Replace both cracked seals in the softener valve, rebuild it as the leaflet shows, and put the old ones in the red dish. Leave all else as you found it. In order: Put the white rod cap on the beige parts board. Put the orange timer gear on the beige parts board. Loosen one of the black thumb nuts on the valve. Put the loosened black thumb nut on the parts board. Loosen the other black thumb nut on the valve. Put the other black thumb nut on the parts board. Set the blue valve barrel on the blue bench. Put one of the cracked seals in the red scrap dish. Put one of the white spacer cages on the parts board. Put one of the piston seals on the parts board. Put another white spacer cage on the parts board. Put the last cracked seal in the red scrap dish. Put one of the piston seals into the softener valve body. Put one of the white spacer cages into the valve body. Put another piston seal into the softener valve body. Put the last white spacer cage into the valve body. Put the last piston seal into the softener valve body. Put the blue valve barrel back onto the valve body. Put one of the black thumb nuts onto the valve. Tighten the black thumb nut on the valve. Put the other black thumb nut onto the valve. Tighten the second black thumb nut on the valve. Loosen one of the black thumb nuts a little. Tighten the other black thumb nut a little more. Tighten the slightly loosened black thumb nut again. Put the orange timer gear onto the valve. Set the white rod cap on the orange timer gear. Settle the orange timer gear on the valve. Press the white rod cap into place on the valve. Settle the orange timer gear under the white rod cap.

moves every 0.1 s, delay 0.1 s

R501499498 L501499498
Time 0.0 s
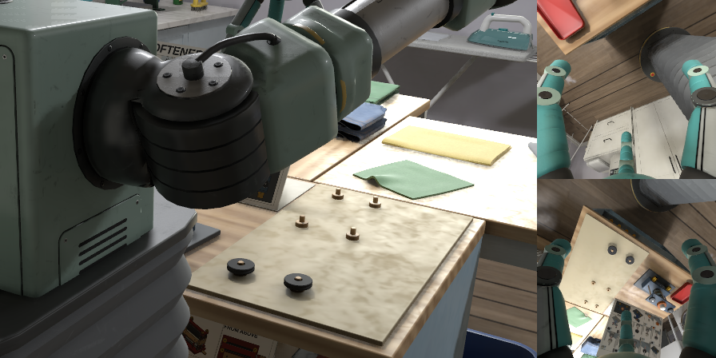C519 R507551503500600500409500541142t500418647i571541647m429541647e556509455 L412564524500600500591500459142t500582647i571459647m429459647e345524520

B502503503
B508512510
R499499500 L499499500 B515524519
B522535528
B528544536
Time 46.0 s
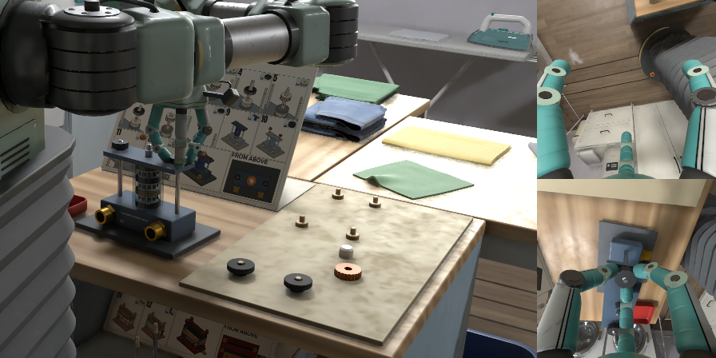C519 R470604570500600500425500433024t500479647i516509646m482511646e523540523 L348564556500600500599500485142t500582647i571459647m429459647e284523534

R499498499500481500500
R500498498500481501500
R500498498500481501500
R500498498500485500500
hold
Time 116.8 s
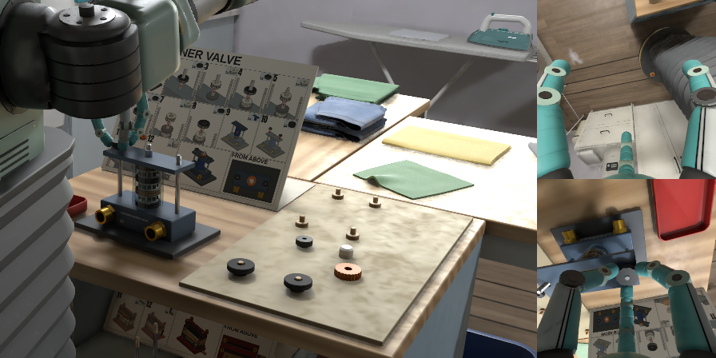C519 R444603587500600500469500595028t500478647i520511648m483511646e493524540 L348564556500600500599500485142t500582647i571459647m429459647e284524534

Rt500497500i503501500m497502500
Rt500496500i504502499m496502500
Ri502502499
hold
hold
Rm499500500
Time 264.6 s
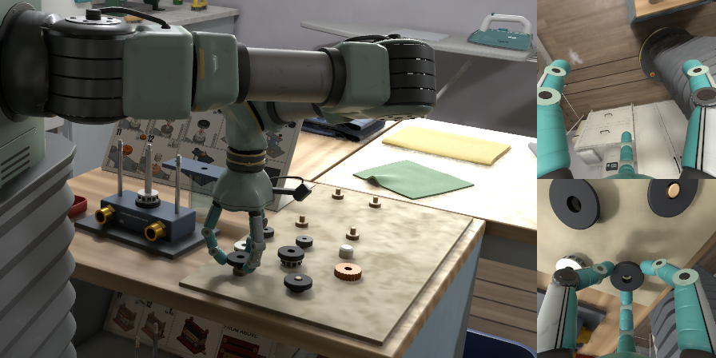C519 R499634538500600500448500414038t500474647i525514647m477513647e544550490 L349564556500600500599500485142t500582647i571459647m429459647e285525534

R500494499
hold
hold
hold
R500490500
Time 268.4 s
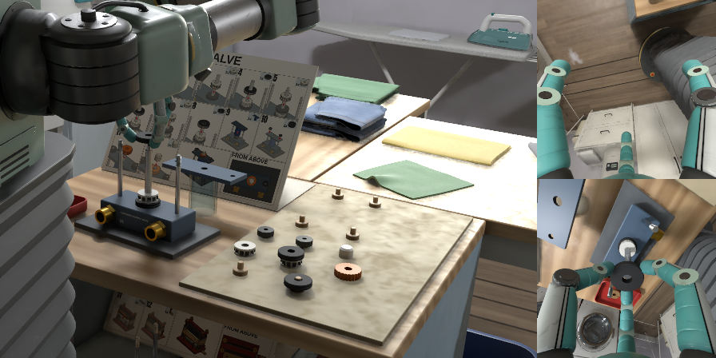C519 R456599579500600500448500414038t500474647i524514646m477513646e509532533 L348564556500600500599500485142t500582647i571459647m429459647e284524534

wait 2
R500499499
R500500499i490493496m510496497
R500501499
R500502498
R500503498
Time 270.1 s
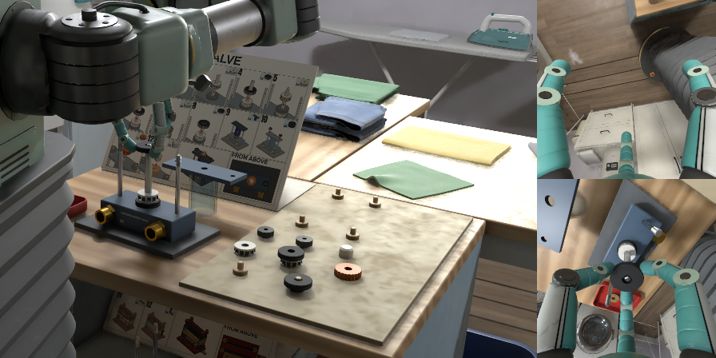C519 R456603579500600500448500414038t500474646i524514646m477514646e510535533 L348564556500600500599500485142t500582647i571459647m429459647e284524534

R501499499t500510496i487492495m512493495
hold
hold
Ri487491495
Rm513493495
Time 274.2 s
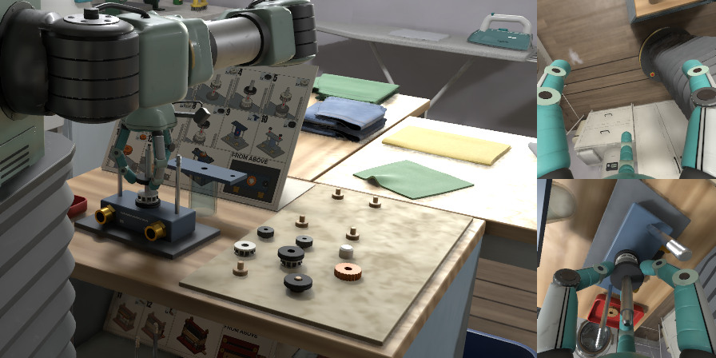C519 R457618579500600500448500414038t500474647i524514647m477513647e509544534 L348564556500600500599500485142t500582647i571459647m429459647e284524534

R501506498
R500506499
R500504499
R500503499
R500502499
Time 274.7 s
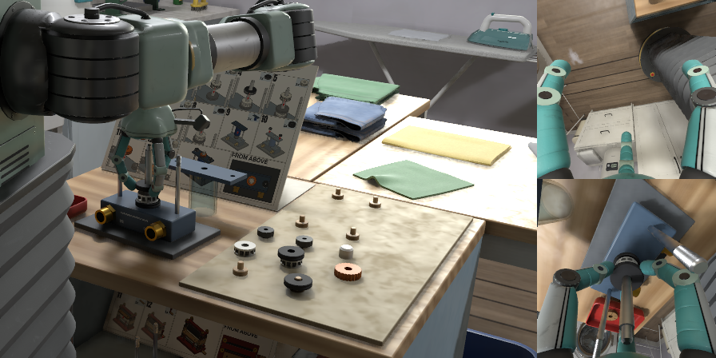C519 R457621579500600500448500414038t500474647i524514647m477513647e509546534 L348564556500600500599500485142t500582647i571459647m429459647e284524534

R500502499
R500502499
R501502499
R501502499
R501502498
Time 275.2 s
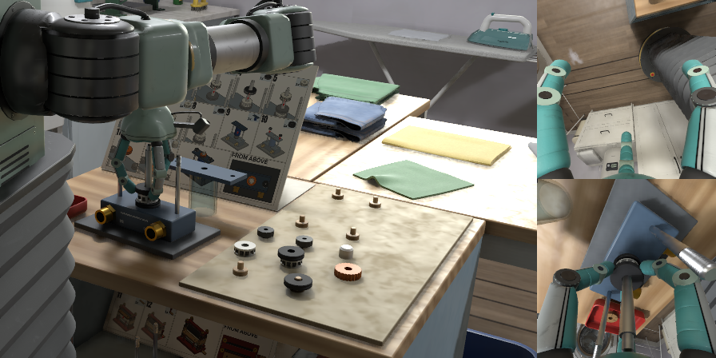C519 R457622579500600500448500414038t500474647i524514647m477513647e509547534 L348564556500600500599500485142t500582647i571459647m429459647e284524534

R501502498
R501503498t501509496i488492495m511495496
Rt501510496i487491494m512494495
R501499499t501512495i485491493m514493494
hold
Ri486491494m514494495
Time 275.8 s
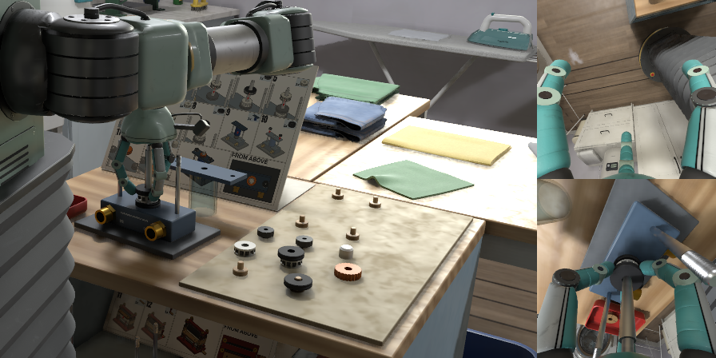C519 R457622579500600500448500414037t500474646i524514646m477513646e509547534 L348564556500600500599500485142t500582647i571459647m429459647e284524534

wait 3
R500499498t500507498i491494497m508496497
Rt500501500i498499500m502499500
Rt500499500i501501500m499501500
Rt500498500i502501500m498501500
Rt500497500i503502500m497502500
Rt500494500i505503500m494503500
Rt500493500i505503500m494503500
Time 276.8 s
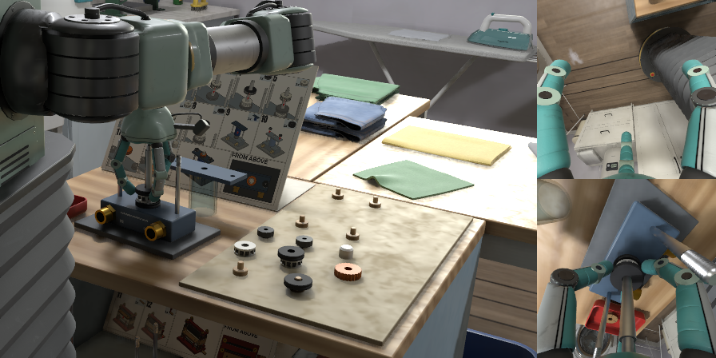C519 R457622579500600500448500414045t500471647i527516647m474515647e509547534 L348564556500600500599500485142t500582647i571459647m429459647e284524534

Ri503501500
hold
hold
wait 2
R501489498
R501478498
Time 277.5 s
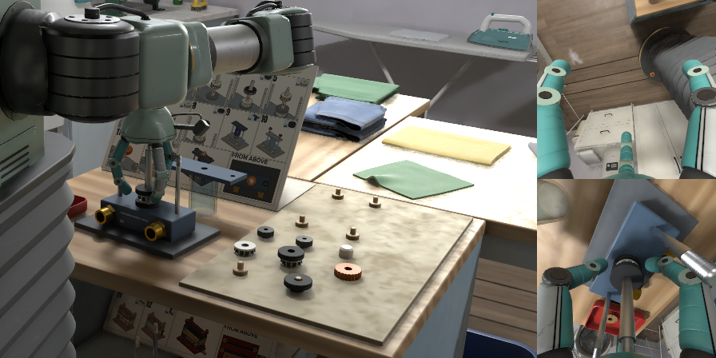C519 R457622579500600500448500414055t500465647i531518647m469518647e509547534 L348564556500600500599500485142t500582647i571459647m429459647e284524534

R501463499
R500455499
R500450499
R501451497
R502454497
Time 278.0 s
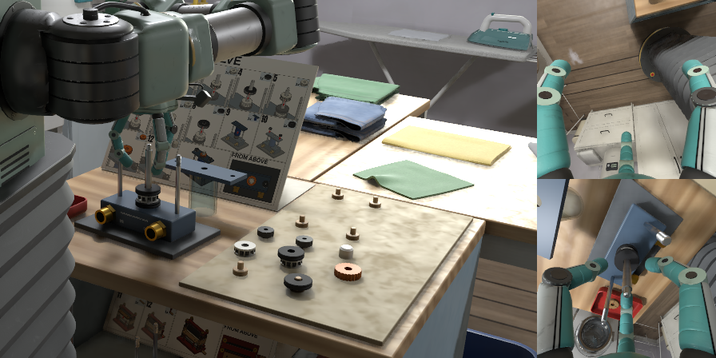C519 R457605579500600500448500414055t500465647i531518647m469518647e510535533 L348564556500600500599500485142t500582647i571459647m429459647e284524534

R505458496
R513467492
R522477488i499500500
R532489483
R538496479t500501500m501499500
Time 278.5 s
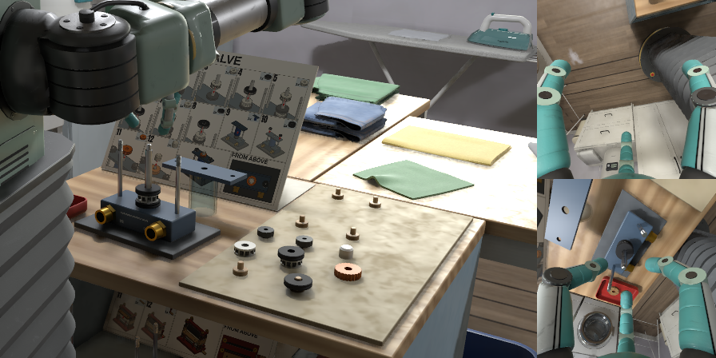C519 R462590576500600500448500414055t500465647i531518647m469518647e515527527 L348564556500600500599500485142t500582647i571459647m429459647e284524534

R542501476
R543502476t500502500i498499500m502499500
R542504476t500501500i499499500m501500500
R540507477
R536514479
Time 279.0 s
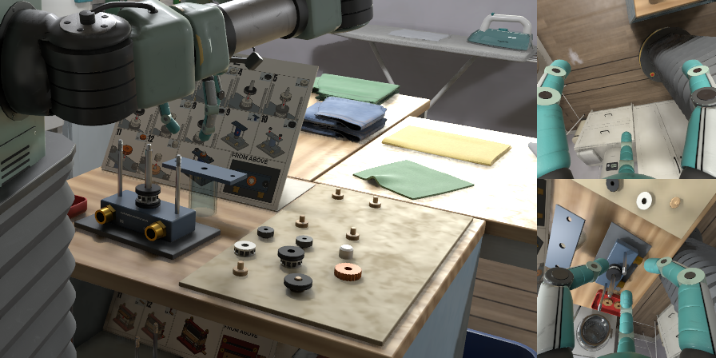C519 R481591568500600500448500414052t500466647i529517647m471517647e529529513 L348564556500600500599500485142t500582647i571459647m429459647e284524534

R531521482
R526529484
R522535486
R519539488
R517541489
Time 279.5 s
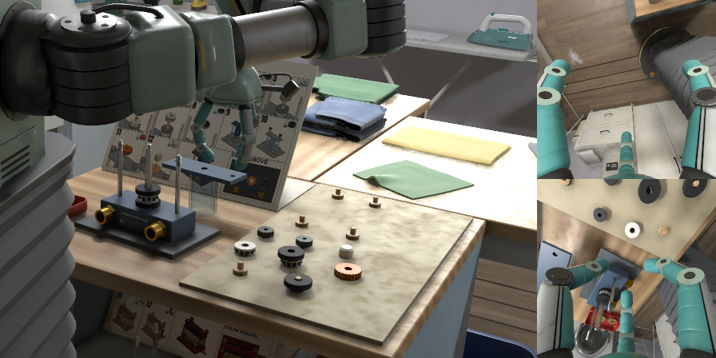C519 R494603561500600500448500414052t500466647i529517647m471517647e537536504 L348564556500600500599500485142t500582647i571459647m429459647e284524534

R515542490
R512542491
R508540494
R504536497
R501528499
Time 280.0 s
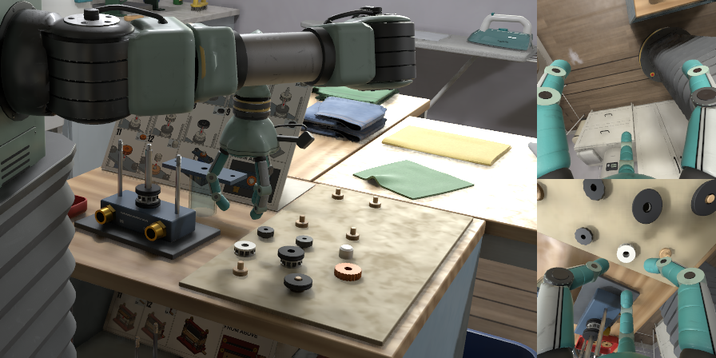C519 R500622558500600500448500414052t500466647i529517647m471517647e539546501 L349564556500600500599500485142t500582647i571459647m429459647e284524534

R500520499
R499510499
R500504499
hold
hold
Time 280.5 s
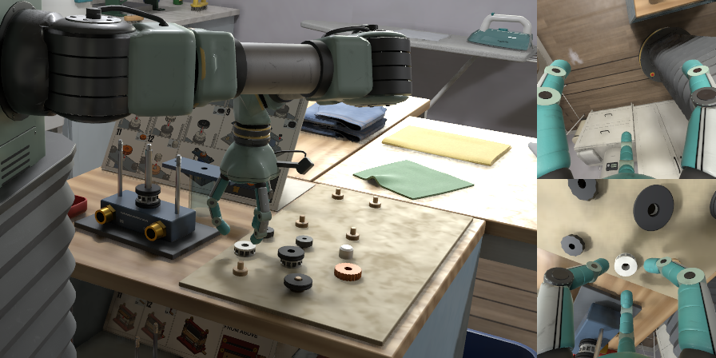C519 R500630558500600500448500414052t500466647i529517647m471517647e538549502 L349564556500600500599500485142t500582647i571459647m429459647e284524534

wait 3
R499498499
hold
hold
R499503500
R499508500t500501500i499500500m500499500e497502506
R499514500
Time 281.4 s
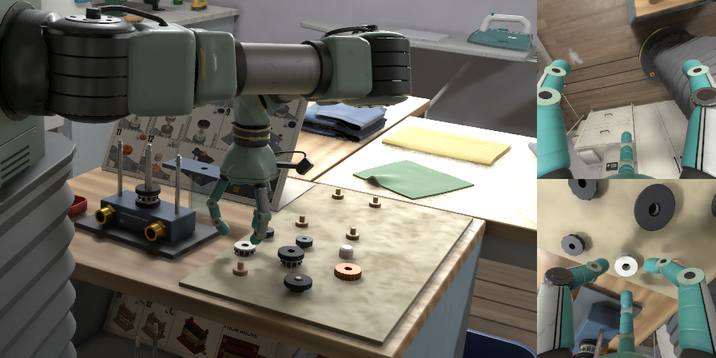C519 R500631558500600500448500414052t500466647i529517647m471517647e538550503 L348564556500600500599500485142t500582647i571459647m429459647e284524534

R500516499
R499515499
R499510499
R499505499
hold
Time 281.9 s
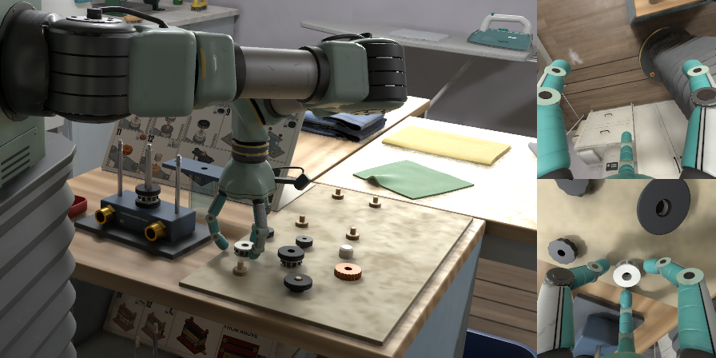C519 R500637558500600500448500414051t500467647i529517647m471516647e537552504 L349564556500600500599500485142t500582647i571459647m429459647e285525534

R500499499
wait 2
Rt500505500i496497500m505498500
hold
Rt500505500i495497500m505498500
Rt500505500i495497500m505497500
Rt500505500i495497500m504497500
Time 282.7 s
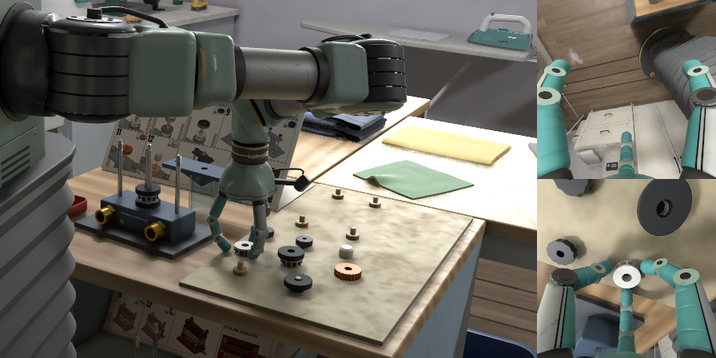C519 R500637558500600500448500414040t500473647i524514647m476514647e537552504 L349564556500600500599500485142t500582647i571459647m429459647e285525534

Rt500505500i495497500m505497500
Rt500505500i495497500m505497500
Rt500503499i496498498m504498498
Rt500508496i489493494m511494494
Rt500514493i482490490m518490490
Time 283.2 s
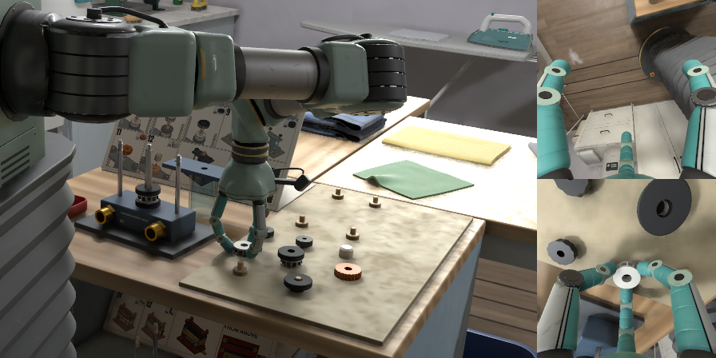C519 R500637558500600500448500414031t500477647i520511647m480512647e537552504 L348564556500600500599500485142t500582647i571459647m429459647e285525534

Rt500515493i480489490m519489490
hold
hold
R499489499
R499478499
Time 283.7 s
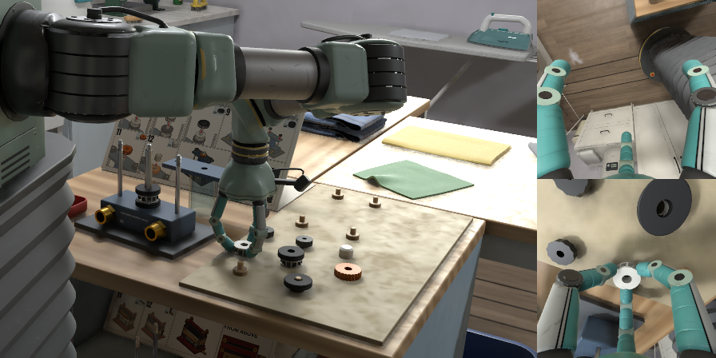C519 R500637558500600500448500414029t500478646i520511646m480511646e537552504 L349564556500600500599500485142t500582647i571459647m429459647e285525534

R498464500
R496456501
R493451503
R490451505
R487452507
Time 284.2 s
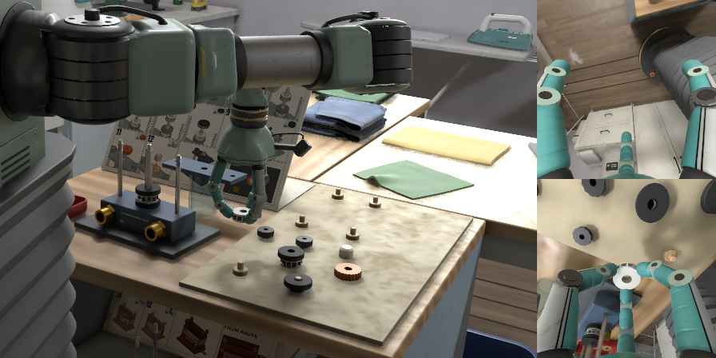C519 R498618560500600501448501414029t500478646i520511646m480511646e538543503 L349564556500600500599500485142t500582647i571459647m429459647e285525534

R484453508
R483454509
R481456509
R479462511
R474470514e482480524
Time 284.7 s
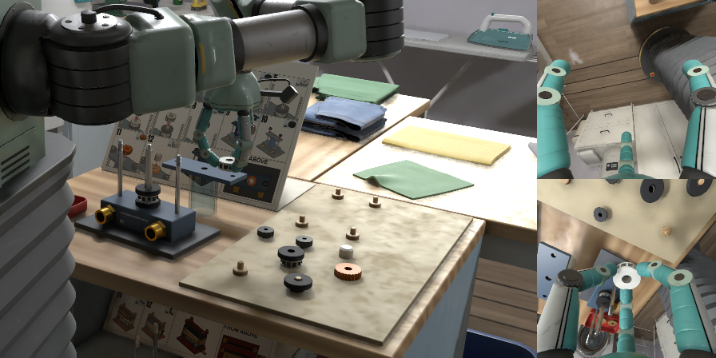C519 R490598564500600500448500414029t500478646i520511646m480511646e534533508 L348564556500600500599500485142t500582647i571459647m429459647e285525534

R468479517
R464485518
R459492519
R457496520
R455499521
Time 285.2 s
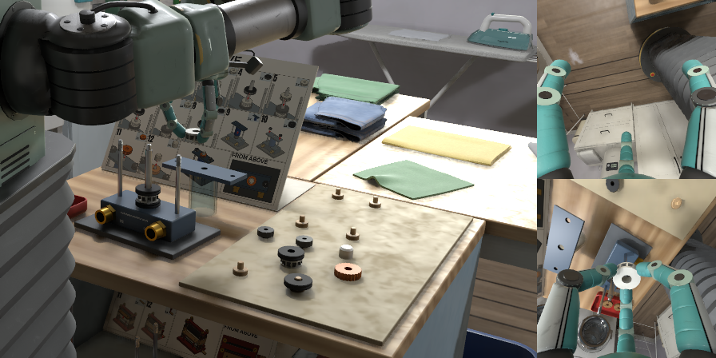C519 R473592571500600500448500414029t500478646i520511646m480511646e522528521 L348564556500600500599500485142t500582647i571459647m429459647e284524534

R456500520
R462503517
R471507514
R483511509
R493513504
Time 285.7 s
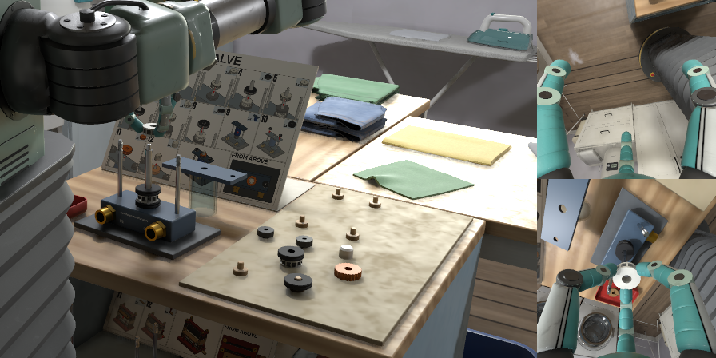C519 R457595579500600500448500414029t500478646i520511646m480511646e510530532 L348564556500600500599500485142t500582647i571459647m429459647e284524534

R499509500
hold
hold
hold
Ri481490490m519491491
hold
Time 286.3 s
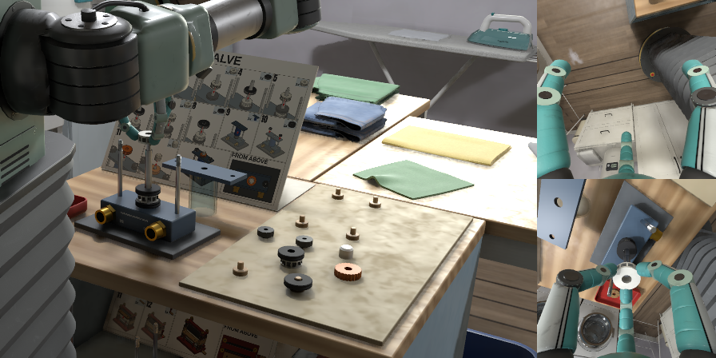C519 R457598579500600500448500414029t500478646i520511646m480511646e510532532 L348564556500600500599500485142t500582647i571459647m429459647e284524534

R501499499
hold
R502499498
R501499498
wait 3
R500500498
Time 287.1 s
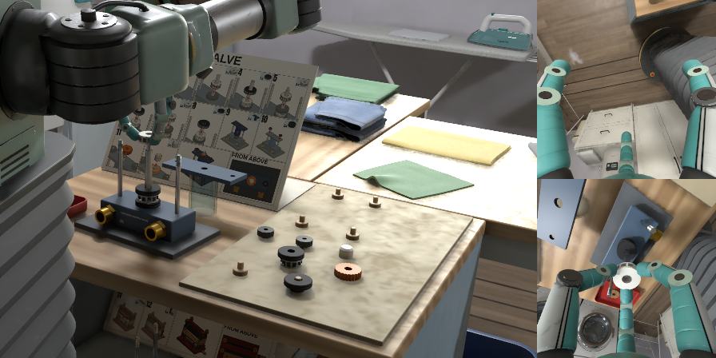C519 R457598579500600500448500414029t500478646i520511646m480512646e510532532 L348564556500600500599500485142t500582647i571459647m429459647e284524534

R500501498
R500501498
R500502499
R500502499
R500503499
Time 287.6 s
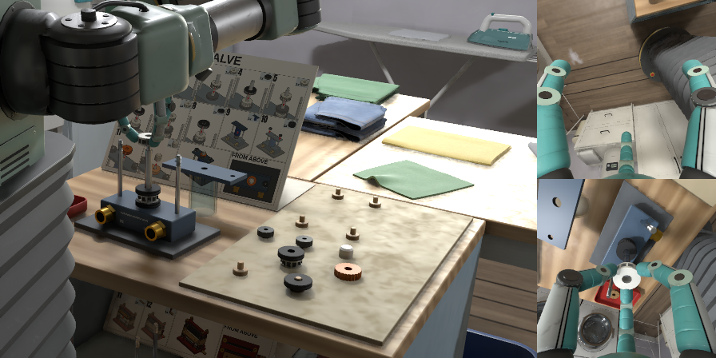C519 R456599579500600500448500414029t500478646i520511646m480512646e510532533 L348564556500600500599500485142t500582647i571459647m429459647e284524534

R500503499
R500504498
R501503498i480491490
R501503498
R500503499
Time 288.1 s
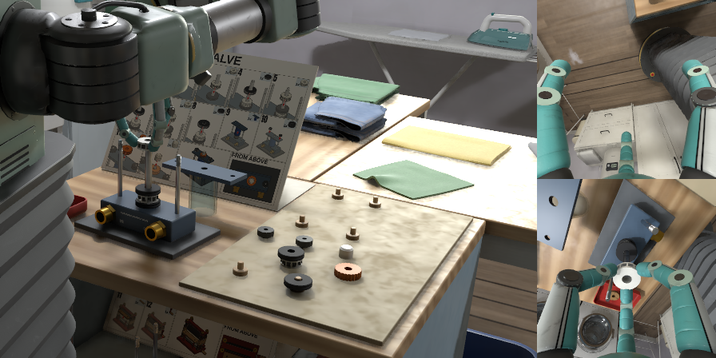C519 R456601579500600500448500414029t500478646i520511646m480512646e510534533 L348564556500600500599500485142t500582647i571459647m429459647e284524534

R500504499
R500504499
R500505499
R501506499
R501499499
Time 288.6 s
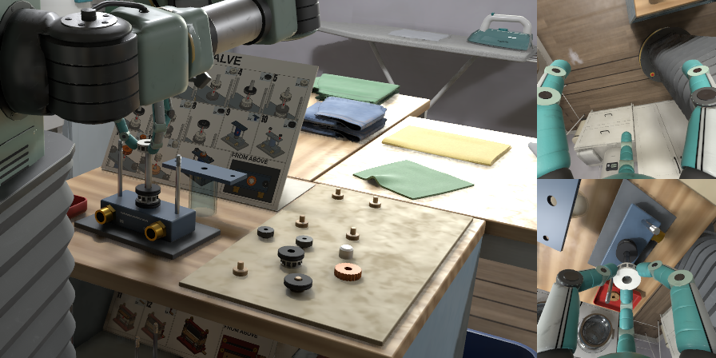C519 R456602579500600500448500414029t500479646i519512646m480512646e509534533 L348564556500600500599500485142t500582647i571459647m429459647e284524534

hold
hold
hold
R500499498
hold
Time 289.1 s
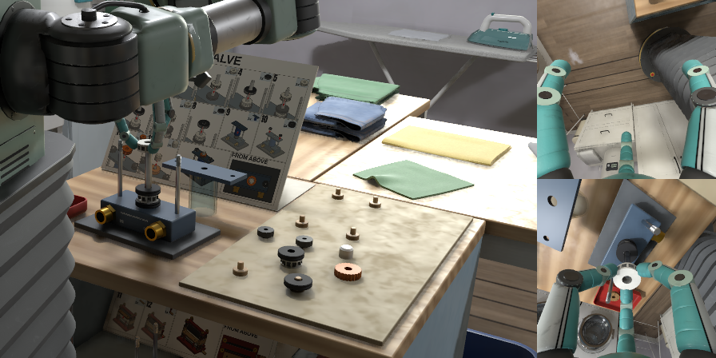C519 R456601579500600500448500414029t500479646i519512646m480512646e509534533 L348564556500600500599500485142t500582647i571459647m429459647e284524534

hold
R501499499
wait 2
R501500498
R501501498
R501502498
R501503498
R501504498
R501506498
R501499498
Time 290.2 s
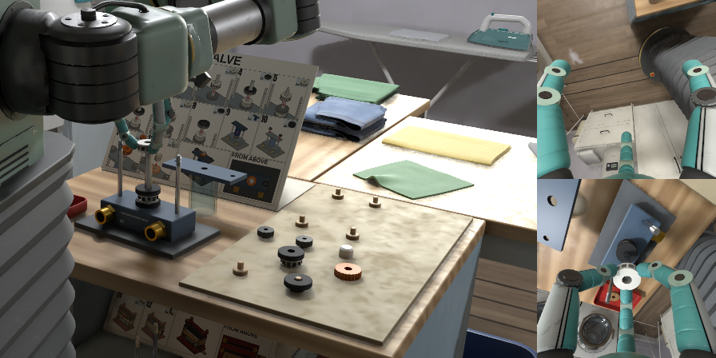C519 R456602579500600500448500414029t500479646i519512646m480512646e510534533 L348564556500600500599500485142t500582647i571459647m429459647e284524534

hold
Rm520491490
hold
hold
hold
R501499498
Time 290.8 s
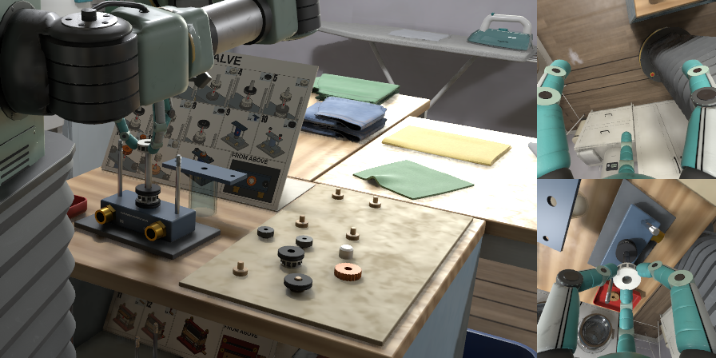C519 R456601579500600500448500414029t500479646i519512646m480512646e510534533 L348564556500600500599500485142t500582647i571459647m429459647e284524534

R502498499
hold
R502499499
R502500498
R501501498
R501502499
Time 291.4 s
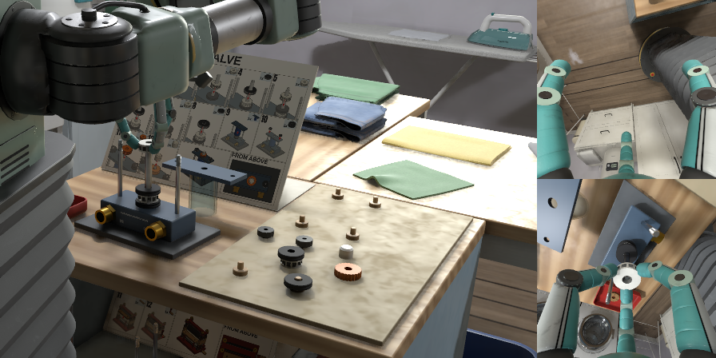C519 R457602579500600500448500414029t500479646i519512646m480512646e510534533 L348564556500600500599500485142t500582647i571459647m429459647e284524534

R501503499t500510496i484491492m518493492
R501503499t500508497i487493494m515495494
R501502499
R501502499i486493494
R501503499
